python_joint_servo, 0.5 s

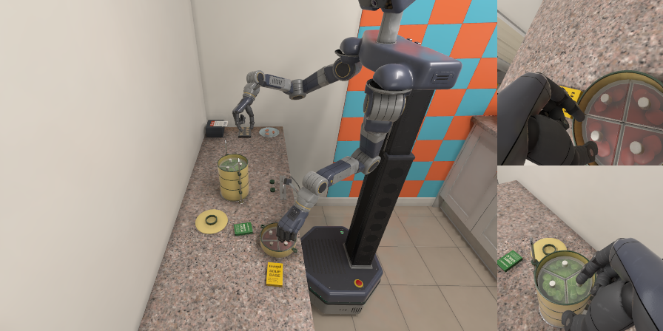R joints 37 59 -62 86 75 -70 14, 536 -56 313, -23 40 -89, 86 50 1, 22, tips 15 21 124, 15 72 125, 7 43 74, -10 40 66, -21 39 60. L joints 78 -17 -42 105 -14 -56 6, 378 362 73, 0 0 -100, -74 -67 0, 16, tips 15 -25 124, 15 -68 125, 7 -44 74, -10 -40 66, -21 -39 60. Torso joints 711. Base. Camera 474 1012 872, 4 -81 -58, -100 -3 -3
right.servo_j([0.646, 1.038, -1.090, 1.503, 1.306, -1.229, 0.245])
right.gripper.move(0.022)
right.move_thumb(0.015, 0.021, 0.124)
right.move_index(0.015, 0.072, 0.125)
right.move_middle(0.007, 0.043, 0.074)
right.move_ring(-0.010, 0.040, 0.066)
right.move_little(-0.021, 0.039, 0.060)
left.servo_j([1.360, -0.295, -0.739, 1.834, -0.253, -0.970, 0.099])
left.gripper.move(0.016)
left.move_thumb(0.015, -0.025, 0.124)
left.move_index(0.015, -0.068, 0.125)
left.move_middle(0.007, -0.044, 0.074)
left.move_ring(-0.010, -0.040, 0.066)
left.move_little(-0.021, -0.039, 0.060)
torso.move(0.711)
base.move(0.000, 0.000, 0.000)

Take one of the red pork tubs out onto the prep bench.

right.servo_j([0.729, 1.070, -1.039, 1.410, 1.369, -1.268, 0.147])
right.move_middle(0.006, 0.043, 0.073)
right.move_little(-0.021, 0.039, 0.059)
left.servo_j([1.360, -0.295, -0.740, 1.835, -0.253, -0.970, 0.100])
left.move_index(0.014, -0.068, 0.125)
left.move_middle(0.007, -0.044, 0.073)
left.move_little(-0.021, -0.039, 0.059)
